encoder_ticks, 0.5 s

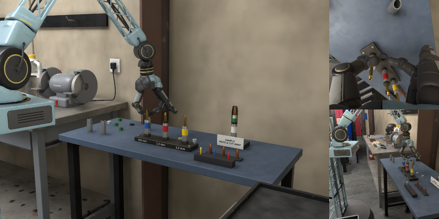R joints -20 35 -27 115 27 30 -3, 677 -24 114, 11 -4 -99, 93 -36 11, 17, tips 0 -23 158, 30 102 174, 0 17 160, -30 102 174. Torso joints 559. Camera -339 -1160 449, 68 70 -20, 72 -69 0
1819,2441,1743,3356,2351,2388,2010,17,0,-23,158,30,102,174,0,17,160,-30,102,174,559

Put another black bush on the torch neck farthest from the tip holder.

1795,2343,1701,3443,2305,2356,2005,2,0,-19,156,30,108,169,0,12,158,-30,108,169,559
